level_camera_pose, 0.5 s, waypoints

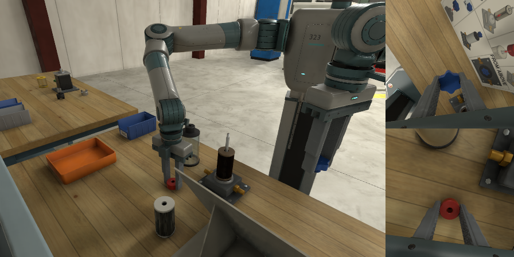R -56 515 594, 1 100 0, 81 0 -59, 40. L 268 276 386, 0 100 0, -90 0 -44, 40. Base. Camera 536, 1 46 89, 100 -2 0
R486629399501600500581500441040 L567569347500600500410500456040 B500500500

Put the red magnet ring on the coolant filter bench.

R486631398500600500581500441066 L567569347500600500410500456031
